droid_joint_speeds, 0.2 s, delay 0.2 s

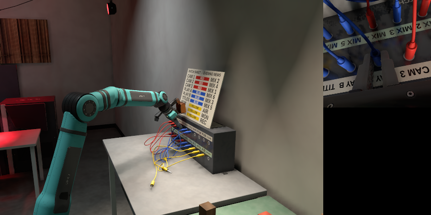R joints -45 17 83 -25 51 44, 736 565 164, 58 12 -81, -19 98 0, 14. Camera 386 -944 604, 15 97 -20, 99 -16 -1

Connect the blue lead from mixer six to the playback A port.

[-0.01, -0.05, 0.01, 0.07, 0.05, -0.03, 0.72]
